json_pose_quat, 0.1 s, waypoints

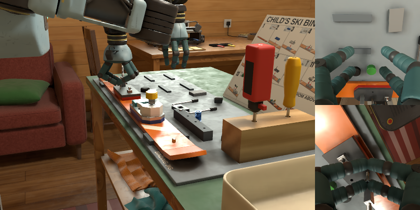R 328 65 872, 0 0 -100, -87 50 0, 0, tips 18 -6 108, 19 6 108, -19 7 109, -19 -8 109. L 533 99 929, 0 0 -100, 0 -100 0, 39, tips 19 28 131, 19 -28 131, -19 -28 131, -19 28 131. Base. Camera 89 -955 1140, 32 90 -30, 94 -34 0
{"right": {"position": [0.328, 0.065, 0.872], "rotation": [0.000, -0.500, 0.866, 0.001], "gripper": 0.000, "thumb": [0.018, -0.006, 0.108], "index": [0.019, 0.006, 0.108], "middle": [-0.019, 0.007, 0.109], "ring": [-0.019, -0.008, 0.109]}, "left": {"position": [0.533, 0.099, 0.929], "rotation": [0.000, -1.000, 0.000, 0.000], "gripper": 0.039, "thumb": [0.019, 0.028, 0.131], "index": [0.019, -0.028, 0.131], "middle": [-0.019, -0.028, 0.131], "ring": [-0.019, 0.028, 0.131]}, "base": [0.000, 0.000, 0.000]}

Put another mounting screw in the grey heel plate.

{"right": {"position": [0.325, 0.064, 0.867], "rotation": [-0.001, -0.500, 0.866, 0.000], "thumb": [0.018, -0.003, 0.107], "index": [0.019, 0.002, 0.105], "middle": [-0.019, 0.003, 0.106], "ring": [-0.019, -0.003, 0.106]}, "left": {"position": [0.534, 0.099, 0.929], "gripper": 0.040, "index": [0.019, -0.029, 0.131]}}
